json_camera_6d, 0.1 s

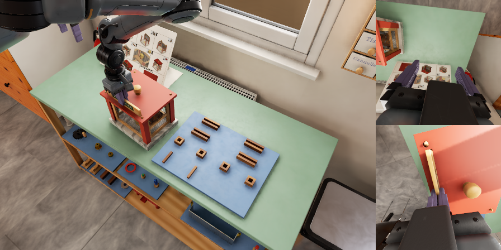R -246 -95 1052, 1 62 78, 64 -61 47, 7. L -480 -377 1138, 0 62 78, -77 -51 40, 93. Base. Camera 978, 0 -62 -79
{"right": {"position": [-0.246, -0.095, 1.052], "rotation": [-0.767, -0.497, 0.405, 0.641, -0.605, 0.472], "gripper": 0.007}, "left": {"position": [-0.480, -0.377, 1.138], "rotation": [-0.643, 0.599, -0.477, -0.766, -0.506, 0.397], "gripper": 0.093}, "base": [0.000, 0.000, 0.000]}

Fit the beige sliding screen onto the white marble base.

{"right": {"position": [-0.246, -0.095, 1.052], "rotation": [-0.767, -0.498, 0.405, 0.642, -0.605, 0.471], "gripper": 0.032}, "left": {"position": [-0.480, -0.377, 1.138], "rotation": [-0.642, 0.600, -0.477, -0.766, -0.506, 0.396], "gripper": 0.093}, "base": [0.000, 0.000, 0.000]}
